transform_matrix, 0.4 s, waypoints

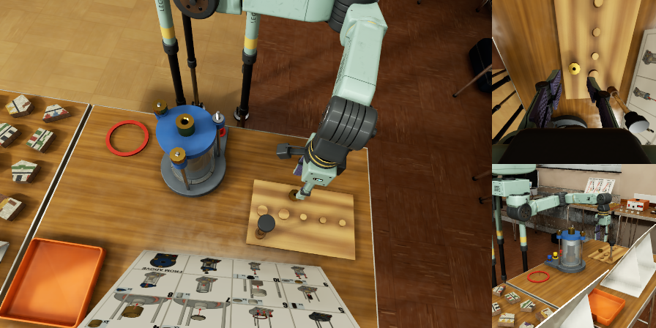R 635 294 869, 1 0 -100, 99 -11 1, 46. Base. Camera 883 134 1457, -43 4 -90, -8 99 8
matrix: 0.107 0.994 0.006 0.635 0.994 -0.107 0.003 0.294 0.004 0.006 -1.000 0.869; gripper: 0.046
base: 0.000 0.000 0.000

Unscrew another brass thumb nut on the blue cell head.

matrix: 0.473 0.881 0.002 0.636 0.881 -0.473 0.008 0.284 0.008 -0.002 -1.000 0.930
